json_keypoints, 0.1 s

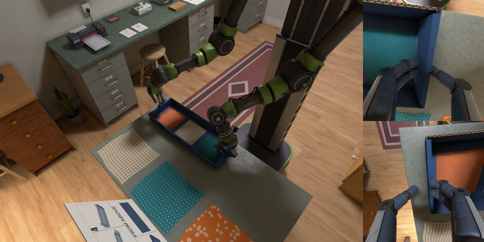R 540 -434 67, 0 1 -100, -5 100 1, 22, tips 0 -20 146, 12 19 146, -12 19 146. L 518 44 30, 0 0 -100, -5 100 0, 15, tips 0 17 143, 12 -15 144, -12 -15 144. Base. Camera 1009 341 950, -41 -50 -77, -72 69 -7
{"right": {"points": [540.1, -435.2, 186.8, 541.1, -455.3, 66.6, 539.0, -413.3, 67.0], "thumb": [0.0, -19.8, 145.8], "index": [11.5, 19.2, 146.5], "middle": [-11.5, 19.3, 146.5]}, "left": {"points": [517.4, 44.5, 150.3, 516.9, 61.6, 30.2, 518.7, 26.7, 30.3], "thumb": [0.0, 17.4, 142.6], "index": [11.5, -14.6, 143.9], "middle": [-11.5, -14.7, 143.9]}, "base": [0.0, 0.0, 0.000]}

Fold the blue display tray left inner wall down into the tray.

{"right": {"points": [539.3, -432.9, 173.8, 540.3, -458.3, 53.8, 537.9, -407.5, 53.8], "thumb": [0.0, -19.7, 145.8], "index": [11.5, 25.9, 149.5], "middle": [-11.5, 29.8, 149.6]}, "left": {"points": [517.4, 49.3, 144.9, 517.5, 55.8, 24.6, 518.6, 35.8, 25.2], "thumb": [0.0, -2.5, 134.3], "index": [11.5, -2.1, 139.3], "middle": [-11.5, -0.7, 138.9]}}
